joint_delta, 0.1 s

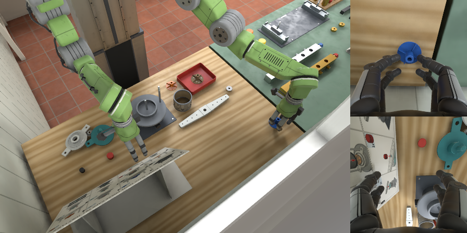R joints -1 -39 63 86 125 141 -53, 378 -191 114, 0 0 -100, -100 0 0, 119, tips 19 -67 147, 18 67 147, -18 67 147, -18 -67 147. L joints 18 33 16 37 152 97 43, 621 366 31, 9 0 -100, 0 100 0, 34, tips 18 25 147, 18 -25 147, -18 -25 147, -18 25 147. Torso joints 841. Base. Camera 778 -276 901, -43 30 -85, 58 81 0

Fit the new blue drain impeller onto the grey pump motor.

R500500500499500500500499t500500500i500500500r500500500 L500500500500500500500494t500495500i500504500m500504500r500496500 B500500500
